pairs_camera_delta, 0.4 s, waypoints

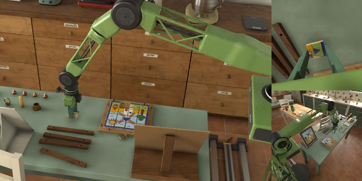R -321 121 1877, -5 80 60, 19 -58 79, 49. Base. Camera 1262, 5 -81 -59

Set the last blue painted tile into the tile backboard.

position x=+141 y=-39 z=+47 rotation rx=-0.2 ry=-1.4 rz=-1.3 grip=-6 | base forward=+0 left=+0 turn_left=+0.0
